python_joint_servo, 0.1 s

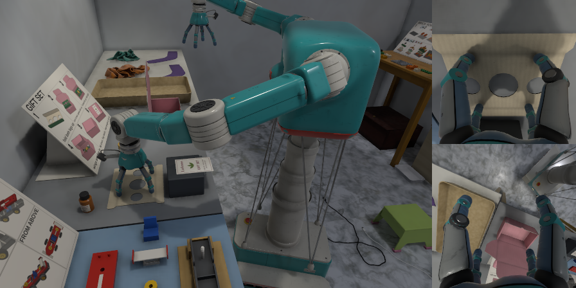R joints 82 62 -51 89 -85 110 136, 498 -300 1077, 0 0 -100, 0 100 0, 126, tips 0 -73 123, 72 0 123, 0 72 123, -72 0 123. L joints 64 50 -72 65 -97 74 4, 554 349 773, 0 0 -100, 91 -41 0, 123, tips 0 68 123, 68 0 123, 0 -68 123, -68 0 123. Torso joints 418. Base. Camera 189 986 1365, 14 -83 -54, -98 -18 3
right.servo_j([1.436, 1.074, -0.889, 1.548, -1.486, 1.920, 2.375])
right.gripper.move(0.126)
right.move_thumb(0.000, -0.073, 0.123)
right.move_index(0.072, 0.000, 0.123)
right.move_middle(0.000, 0.072, 0.123)
right.move_ring(-0.072, 0.000, 0.123)
left.servo_j([1.114, 0.870, -1.252, 1.140, -1.693, 1.293, 0.065])
left.gripper.move(0.123)
left.move_thumb(0.000, 0.068, 0.123)
left.move_index(0.068, 0.000, 0.123)
left.move_middle(0.000, -0.068, 0.123)
left.move_ring(-0.068, 0.000, 0.123)
torso.move(0.418)
base.move(0.000, 0.000, 0.000)

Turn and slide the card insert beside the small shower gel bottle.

right.servo_j([1.436, 1.073, -0.889, 1.546, -1.486, 1.920, 2.374])
left.servo_j([1.111, 0.867, -1.253, 1.135, -1.694, 1.289, 0.064])
left.gripper.move(0.122)
left.move_middle(0.000, -0.068, 0.124)
